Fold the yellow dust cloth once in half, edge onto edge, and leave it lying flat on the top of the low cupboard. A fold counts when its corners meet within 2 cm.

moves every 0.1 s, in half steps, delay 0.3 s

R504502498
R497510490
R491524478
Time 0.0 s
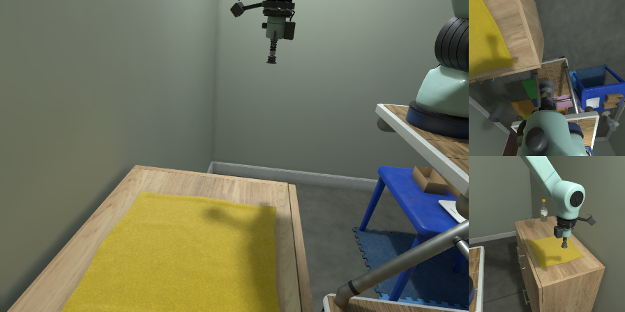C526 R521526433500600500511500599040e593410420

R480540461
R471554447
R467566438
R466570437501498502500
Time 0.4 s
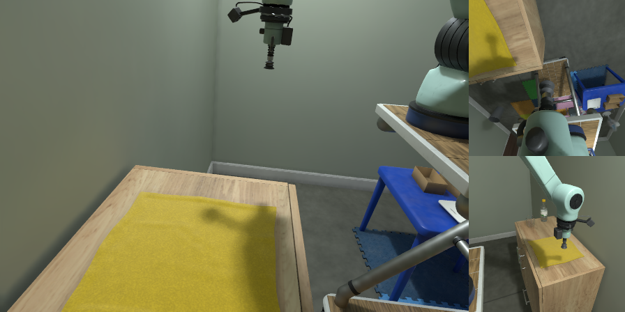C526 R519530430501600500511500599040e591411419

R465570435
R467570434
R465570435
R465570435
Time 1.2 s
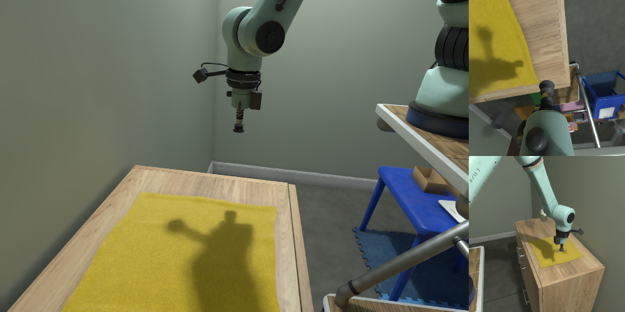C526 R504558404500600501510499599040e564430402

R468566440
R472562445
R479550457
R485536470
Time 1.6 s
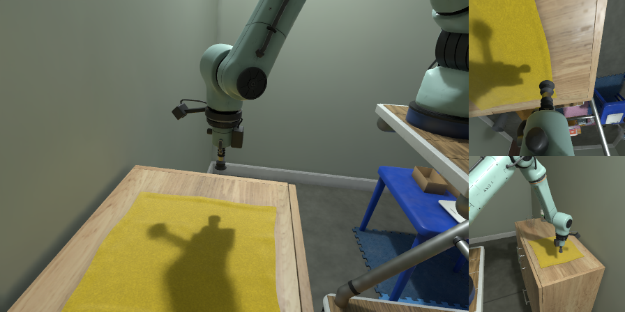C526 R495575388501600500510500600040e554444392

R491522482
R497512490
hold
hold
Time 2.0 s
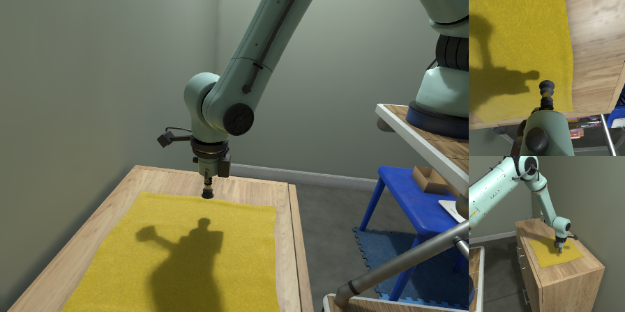C526 R490585380500600500510500600040e549456386

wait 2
R504500500
R506500499
hold
R504500500
hold
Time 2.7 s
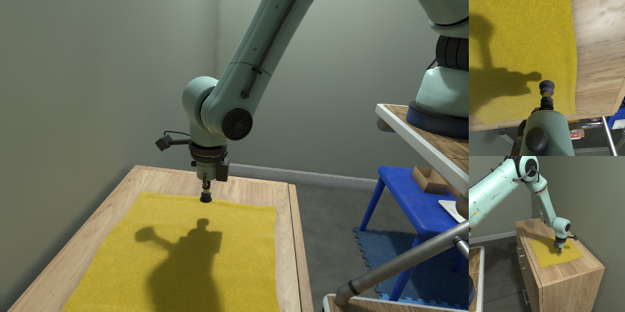C526 R490586379500600500510500600040e548457385

hold
R500520504
R498538510
R500540509
R500532504
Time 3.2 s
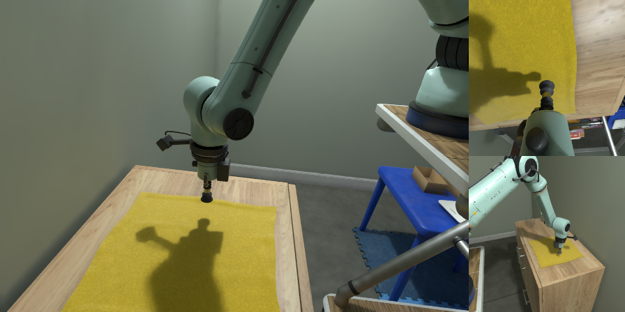C526 R490586379500600500510500600040e549457385

R503524505
R504520512
R505512529
R507504550
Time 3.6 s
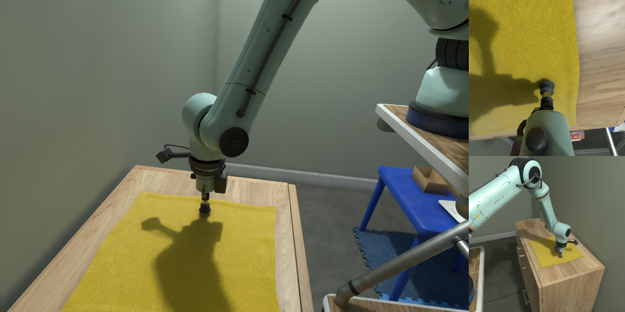C526 R489593380500600500510500600040e545463385

R511500566
R510502573
R508502561
R508502543
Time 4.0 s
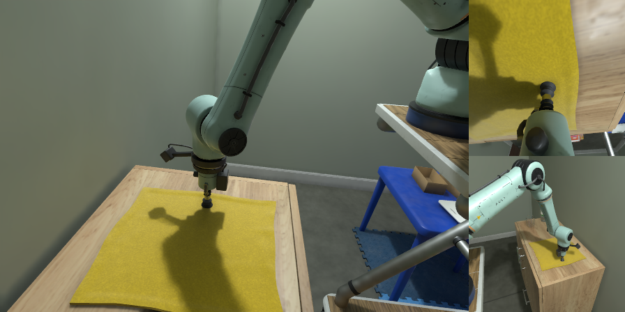C526 R490596389500600500510500600040e543464388

R505502524
hold
hold
hold
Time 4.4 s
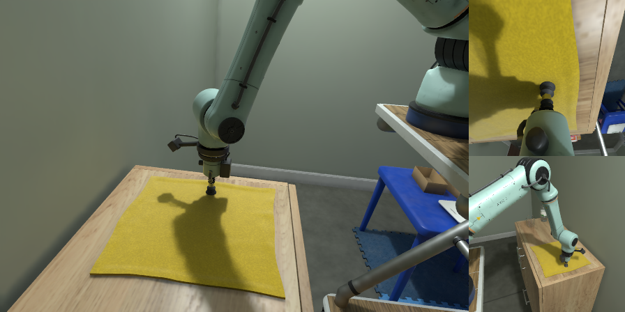C526 R491596400500600500510500600040e542462396

R506502521
R510502542500502500500
R512502555
R512502555
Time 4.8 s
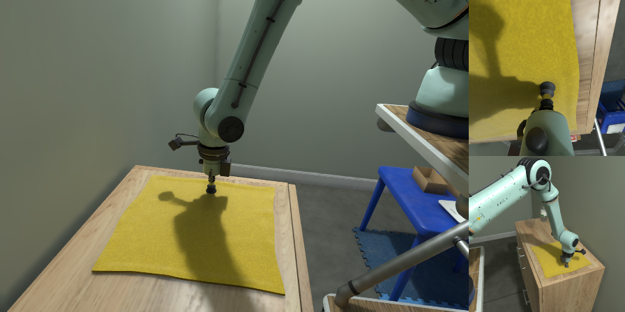C526 R491596401500600500510500600040e541462397

R512502550
R511500544
R507482528
R504466512498500501500
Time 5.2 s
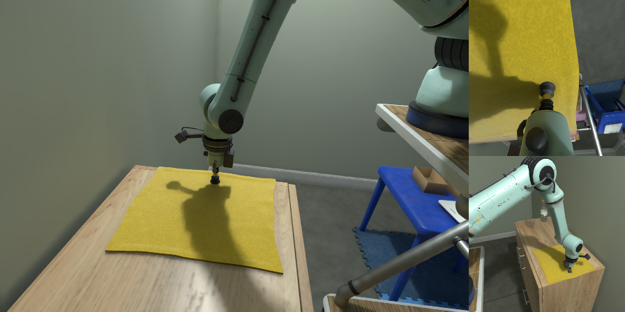C526 R493596413500600500510500599040e540461404

R504470509489500501500
R504484516479500502500
R504494525469500504500
R505500529464500504500
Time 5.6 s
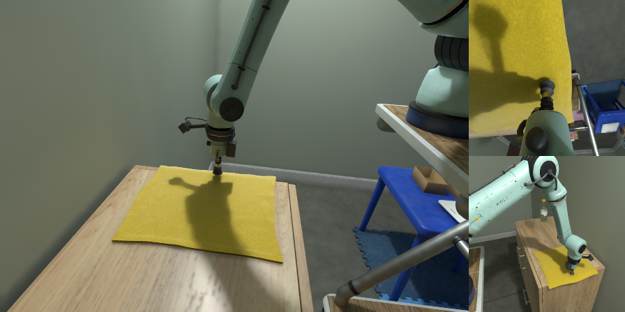C526 R494591418500600498510502599040e541457410

R506502530462500504500
R505500529462500504500
R506500530462500505500
R504502531462500505500
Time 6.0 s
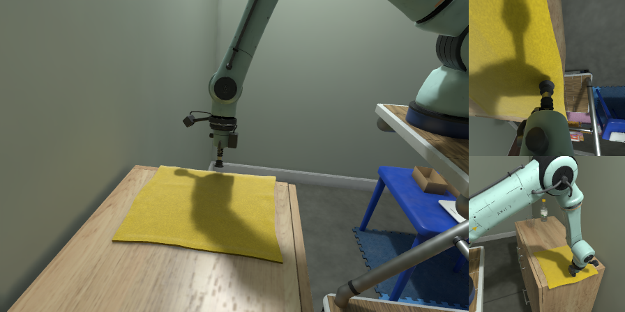C526 R495590424498597475510525596040e542456434

R504506527460500504500
R505508524460500504500
R505512520462500504500
R505516515462500505500
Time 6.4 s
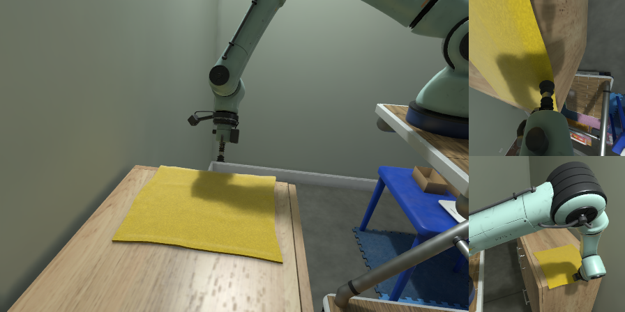C526 R495591430495586449509551586040e548464466

R503526510462500505500
R503536505462500505500
R504542498462500505500
R502544495463500503500
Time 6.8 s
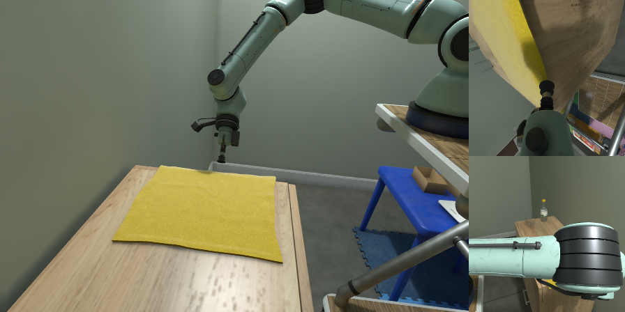C526 R496594435492568427507573567040e557481489

R502544495466500504500
R502538495470500504500
R502522495481500503500e500586487
hold
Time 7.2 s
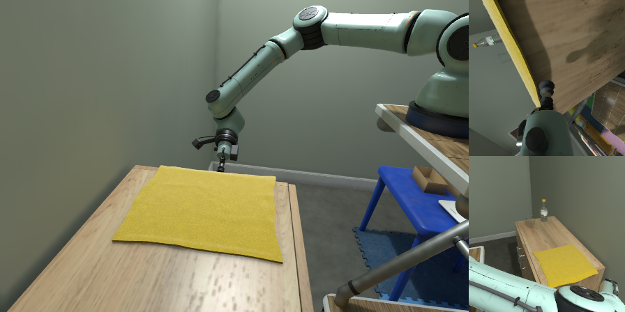C526 R495603435491545411505589544040e563506500

hold
hold
hold
hold
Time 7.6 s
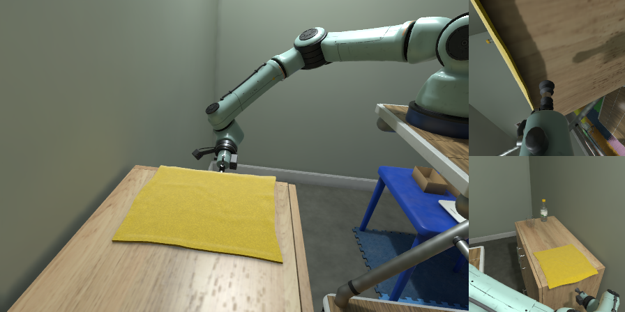C526 R496607434490534406503594534040e567521501

R503500496
R502500495
hold
R501498497
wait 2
R499500480489500501500
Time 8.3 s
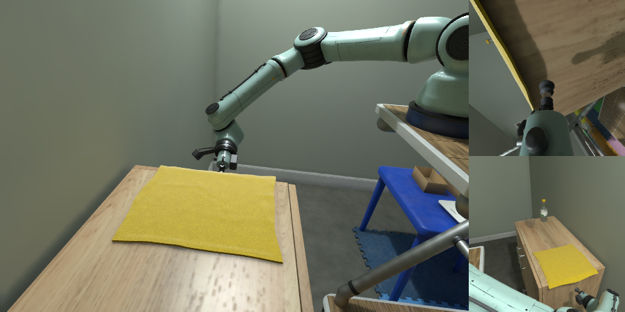C526 R496607434490534407503594534040e567521501

R499498462479500502500
R499496453475500504500
R497490459475500504500
R498478474
R501464488494502501500
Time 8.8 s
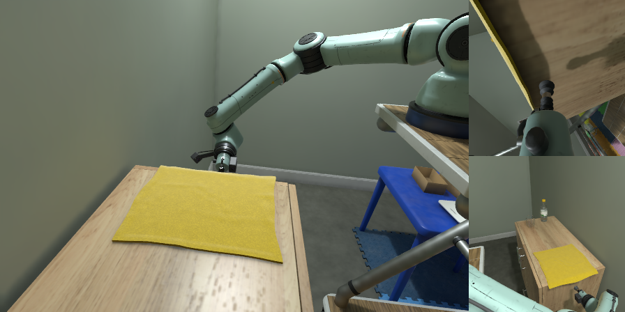C526 R495607431490529405503596529040e567526500

R503456496
R503456496500500500500
R501456493
R500456487
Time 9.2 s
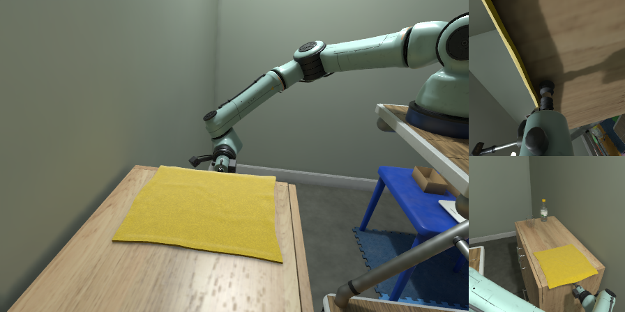C526 R494603424490515402502599515040e568530500

R499456476
R500458464
R498460452
R496462446
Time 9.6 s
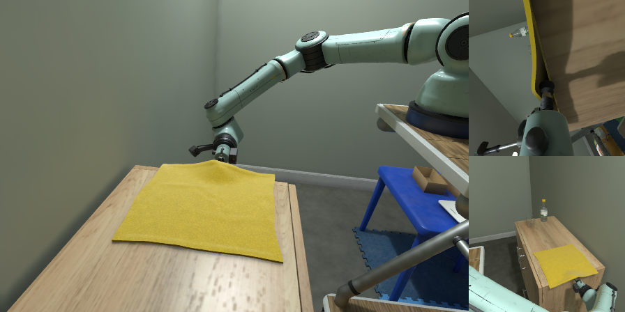C526 R494593423490515402502599515040e568522502

R496466442
R496468439
R496470435503500501500
R496472435
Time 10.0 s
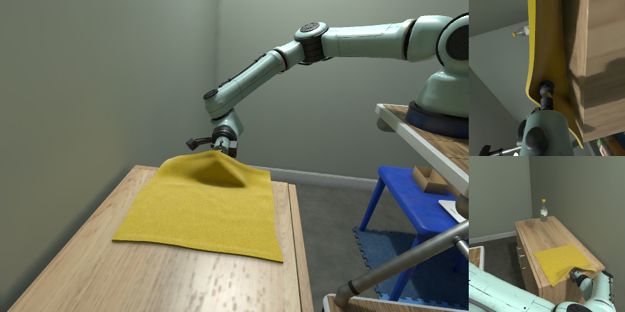C526 R493584413490515402502599515040e565517501

R496476435504500500500
R494482434509500500500
R495490431511500499500
R496496433513500498500
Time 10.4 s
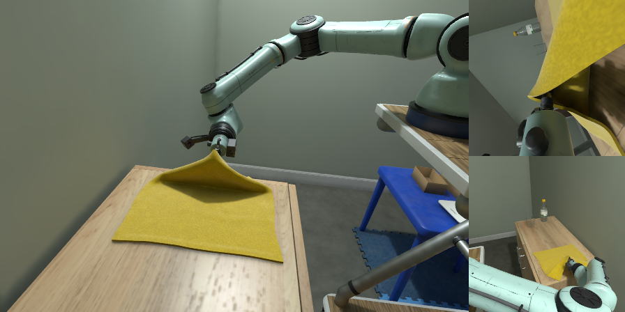C526 R492578402490516402502599516040e560512496

R496506435515500499500
R496514439515500499500
R498520447513502498500
R497524454513502498500
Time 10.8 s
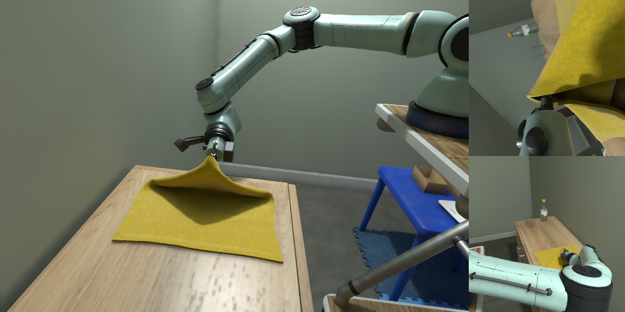C526 R491575385490524403503597524040e552506488

R498530461513500500500
R498534465513500500500
R500532473513500498500
R502526481511500499500
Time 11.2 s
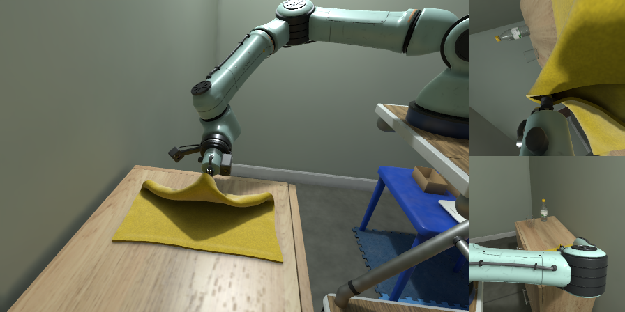C526 R490578375490533406504595532040e544502477

R501516488
R502508495503500501500
hold
R502500499
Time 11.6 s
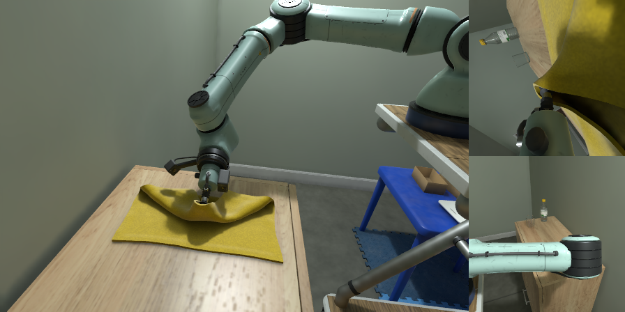C526 R489585368491542410504591542040e540501469

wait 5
R503500501
hold
hold
hold
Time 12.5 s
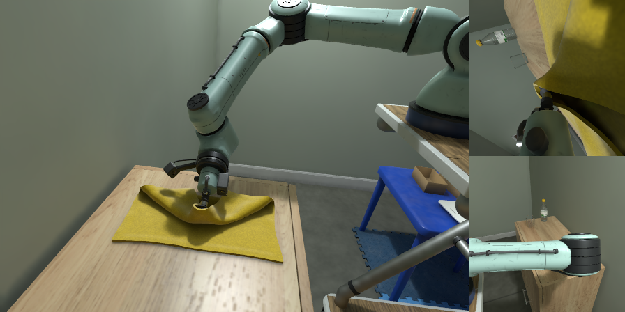C526 R489586367491543410504590543040e539501468

R503500487
R501500475
R499498471
R501498475
R501500484
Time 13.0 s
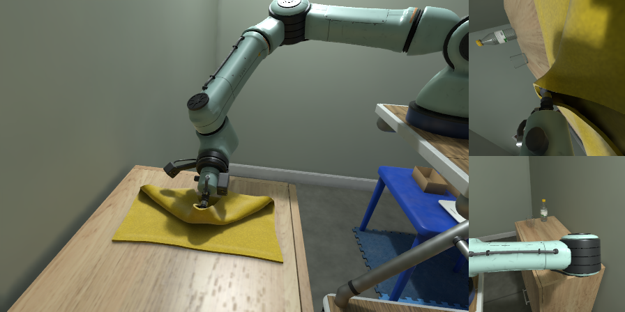C526 R489586367491543410504590543040e539501467

hold
hold
hold
hold
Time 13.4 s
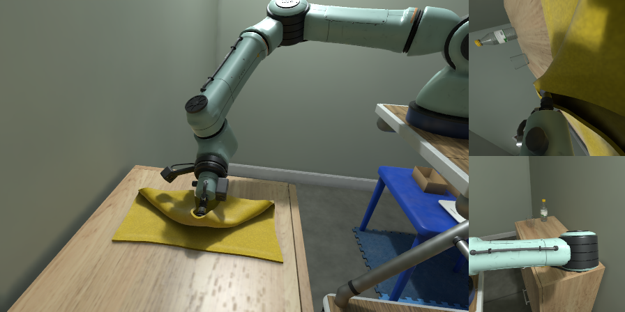C526 R488586362491543410504590543040e537502464

R501500484
R501500470502502499500
R500498473508502498500
R501498484517500498500
R502498490528500497500
R504498494534500496500
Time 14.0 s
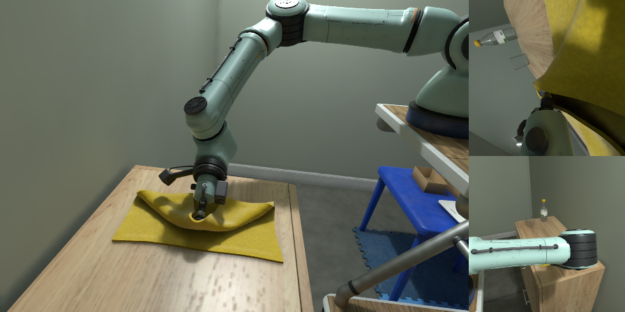C526 R488586358491544411504590544040e536502461

R503498496536500496500
R502498499536500496500
R502498499537500497500
R504498498538500496500
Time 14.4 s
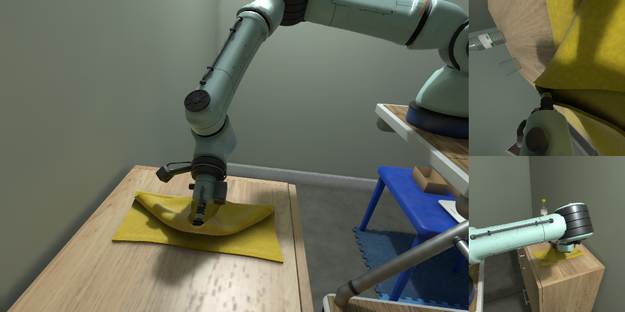C526 R488586356492560420506580559040e534486447

R503498501538500496500
R503496505538500496500
R504494509538500495500
R506494513536500496500
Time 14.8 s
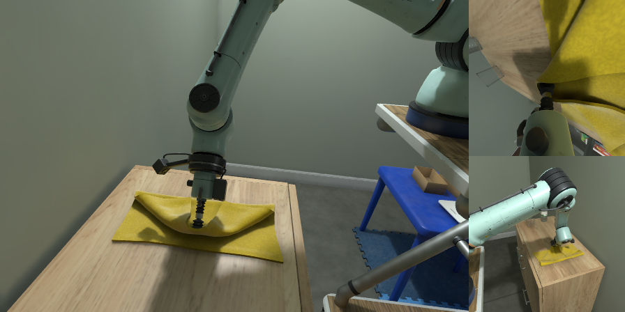C526 R488586356493577437508564577040e536468423

R504494513537500497500
R504496513538500496500
R504496513538500496500
R505498515538500495500
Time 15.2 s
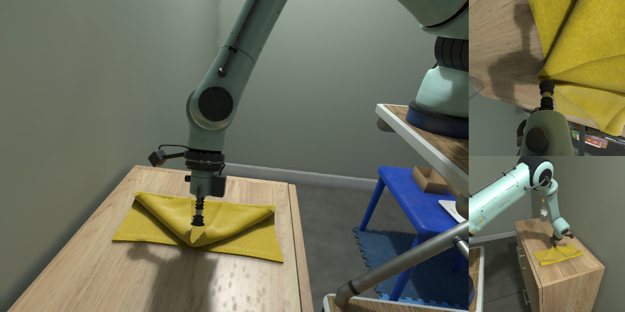C526 R488584358496593463510537592040e543459399

R508500521531500496500
R507500528521500498500
R508502547511500499500
R512506568
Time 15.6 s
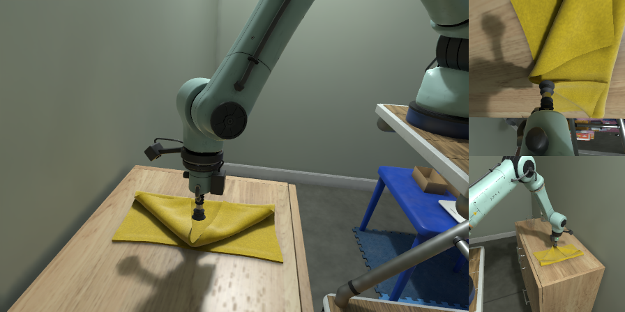C526 R488583361499599490511510599040e550459379

R513510580
R513510583
R512510586
R513508583
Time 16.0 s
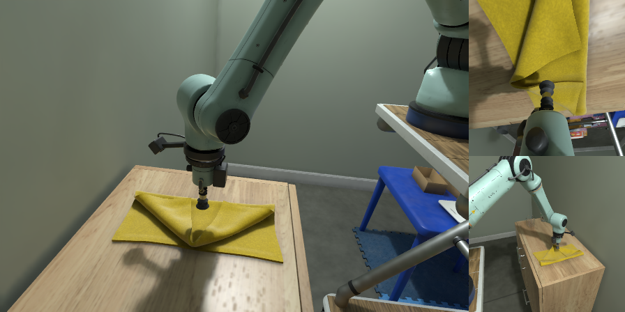C526 R489583372500600500511500599040e551458378

R511506566
R506504548
R504502527
hold
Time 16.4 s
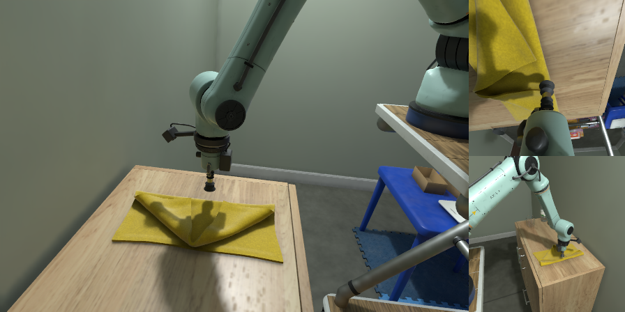C526 R491585390500600500511500599040e548456388

hold
hold
R502522499
R500540496
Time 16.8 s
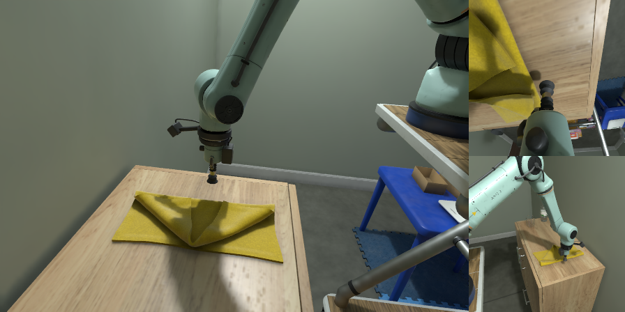C526 R492586397500600500511500599040e547455392

R499534480
R498518465
R500508460
R499504458
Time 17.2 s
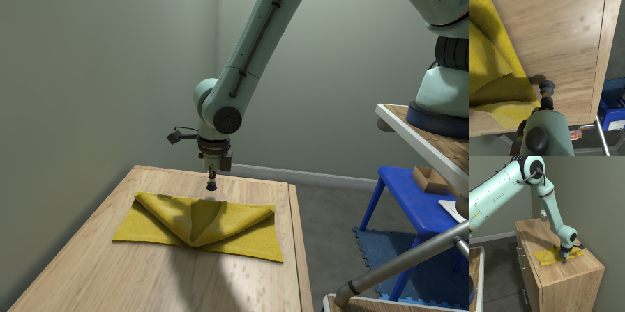C526 R491590396500600500511500599040e545459392

R495504458
R490506458
R474504466
R460500473
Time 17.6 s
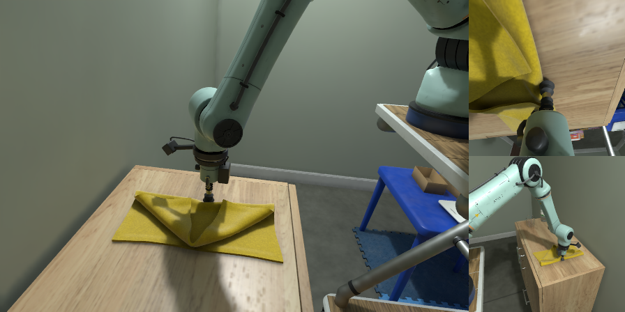C526 R491593388500600500511500599040e545462386

R453500477
R452500475
R450500471
R449500470
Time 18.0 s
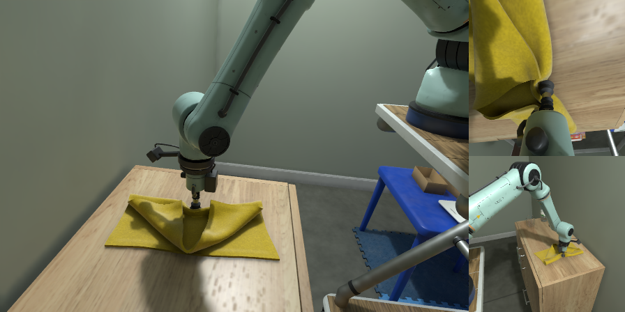C526 R485593381500600500511500599040e545466383

R448500468
R457500472
R499500498
R545500527
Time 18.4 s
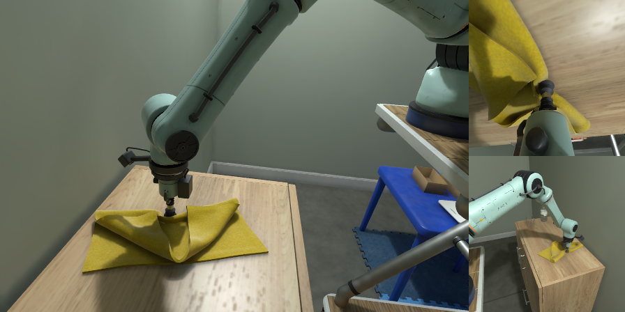C526 R471593374501600500511500599040e542474382

R573498544
R584500547
R581500538
R572500522
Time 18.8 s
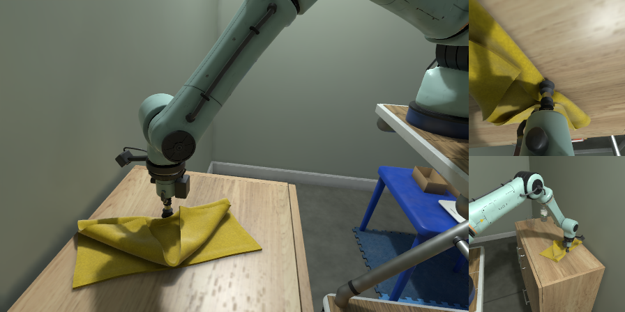C526 R473593375500600500511500599040e542475382

R562500498
R555500479
R552502470
R551502468
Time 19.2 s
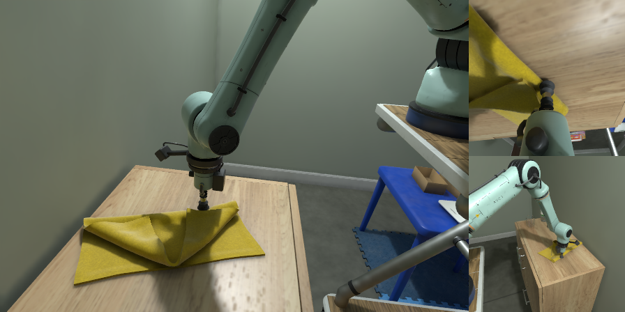C526 R490593382500600500511500599040e546464383

R549500464
R550500462
R550502457
R550500457
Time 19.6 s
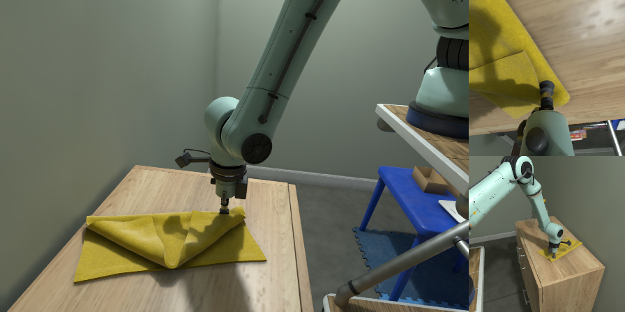C526 R499593377500600500511500599040e550461377

R545488460
R538478465
R528468479
R515464490
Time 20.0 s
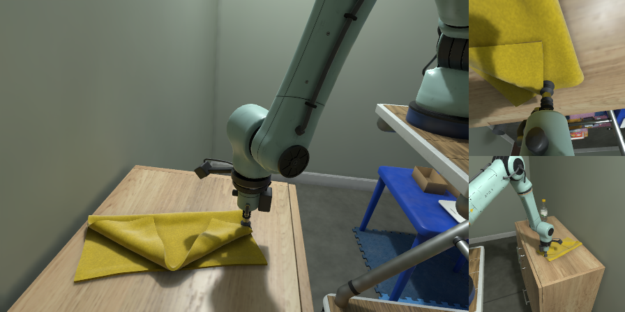C526 R511593367500600500511500599040e556458370

R507476496
hold
hold
hold
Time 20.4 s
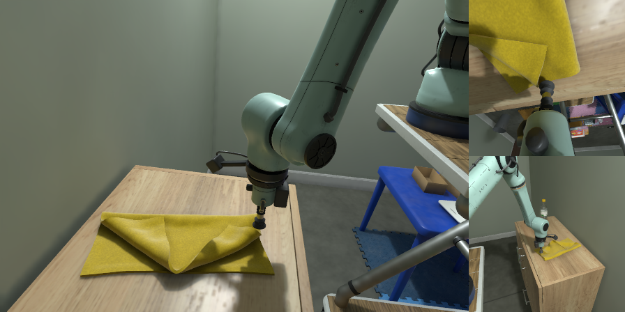C526 R515586363500600500511500599040e563453367

hold
R512482510
R521460521
R530438534
R537424542
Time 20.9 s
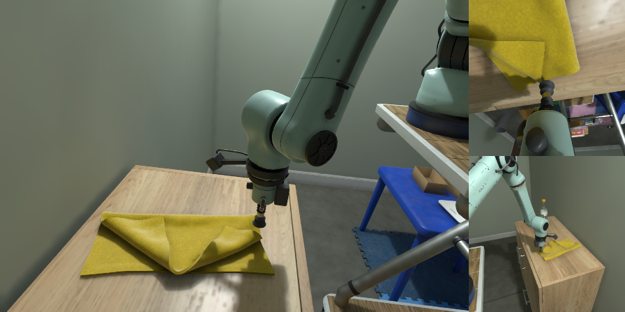C526 R516586363500600500511500599040e563452367

R539420543
R538424541
R532438533
R522458522
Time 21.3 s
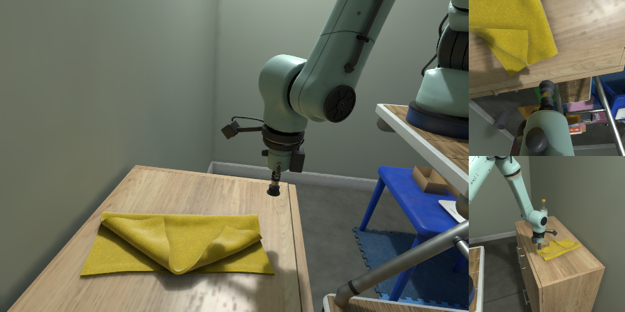C526 R522571371500600499511501599040e570439373

R512480510
hold
hold
hold
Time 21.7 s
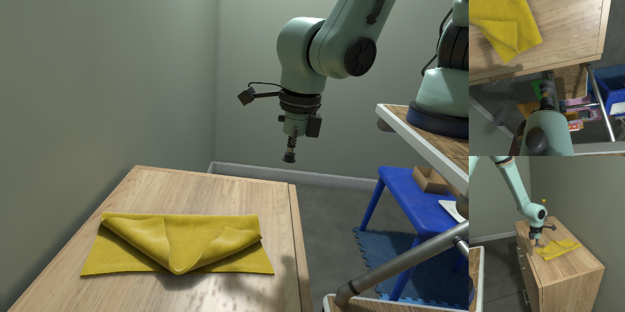C526 R527559377500600499511501599040e579427380

hold
hold
R504500500
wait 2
R483512493
R461526484
R439540477
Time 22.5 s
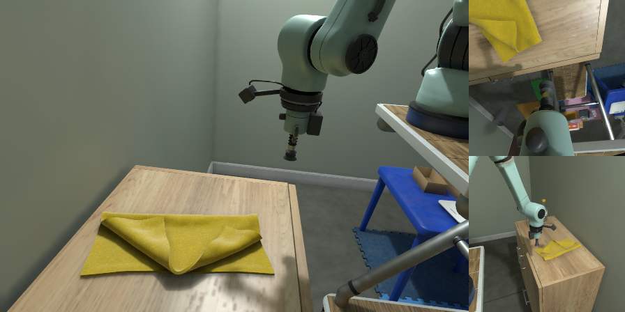C526 R528559377500600500511500599040e579427381

R423548471
R416552471
R415554469
R415554469
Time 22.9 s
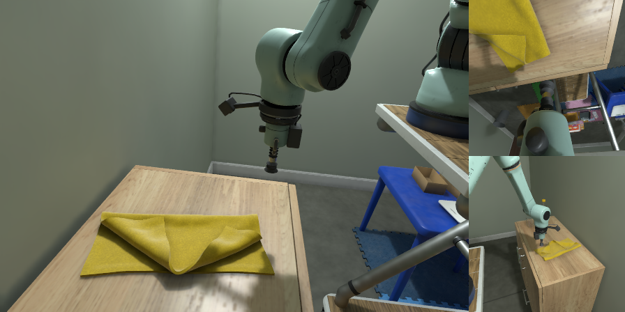C526 R517565373501600500511500599040e573433378

R419552469
R435548477
R453542483
R470538488
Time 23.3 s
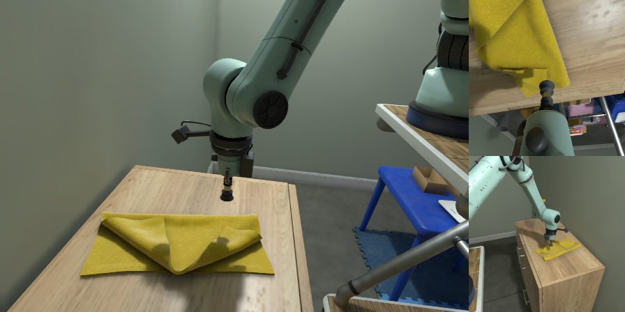C526 R498577366501600500511500599040e560449374

R484536495
R489536496
R490536498
R481526498
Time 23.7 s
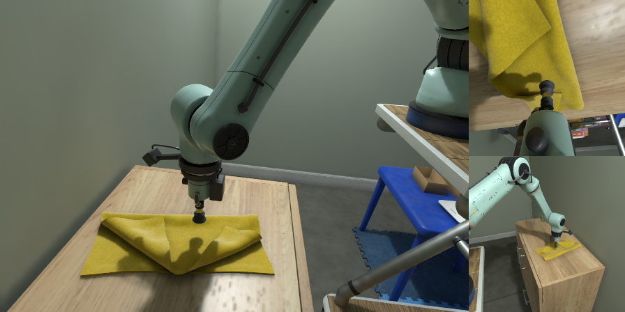C526 R488587363501600500511500599040e552462373

R470514497
R462506496
R460500496
R458500492
